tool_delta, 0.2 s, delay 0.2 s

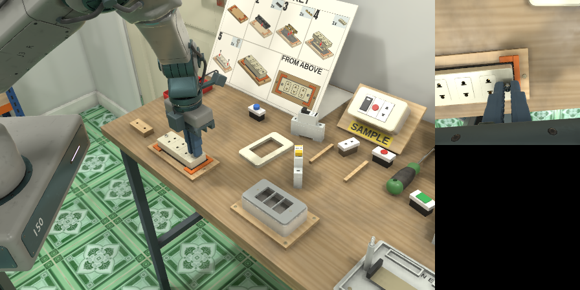R -101 582 742, 1 100 0, 67 -1 -75, 8. Camera 636, -5 61 79, 100 9 0

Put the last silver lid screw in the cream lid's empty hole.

R499499502500500500492
